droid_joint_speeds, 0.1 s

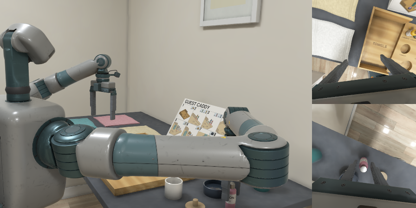R joints 103 71 -99 109 -85 91 -44, 528 -453 854, 0 0 -100, -99 15 0, 52. L joints 94 42 -67 96 96 -115 56, 608 267 994, 0 0 -100, 0 -100 0, 128. Torso joints 556. Base. Camera -366 -827 1324, 77 61 -18, 62 -78 3

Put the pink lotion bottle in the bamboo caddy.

[-0.01, -0.01, 0.00, -0.01, 0.01, 0.00, 0.00, 0.64, 0.00, 0.00, 0.00, 0.00, 0.00, 0.00, 0.00, 0.00, 0.000, 0.000, 0.000, 0.00]
